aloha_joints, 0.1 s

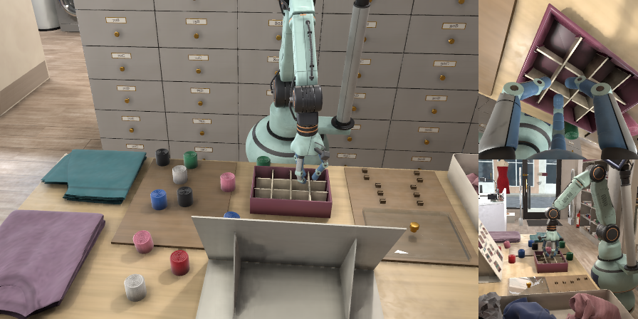R joints -8 0 126 4 42 92, 332 63 85, 1 7 -100, 4 -100 -7, 27, tips 0 -22 147, 18 11 146, -18 11 146. Torso joints 180. Base. Camera 1454 -8 822, -85 -10 -52, -12 99 -1
[-0.134, 0.009, 2.204, 0.062, 0.728, 1.614, 0.19, 0.000, -0.022, 0.147, 0.018, 0.011, 0.146, -0.018, 0.011, 0.146, 0.180, 0.000, 0.000, 0.000]

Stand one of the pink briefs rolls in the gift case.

[-0.094, -0.019, 2.187, 0.057, 0.783, 1.487, 0.24, 0.000, -0.025, 0.146, 0.022, 0.013, 0.147, -0.021, 0.012, 0.147, 0.180, 0.000, 0.000, 0.000]
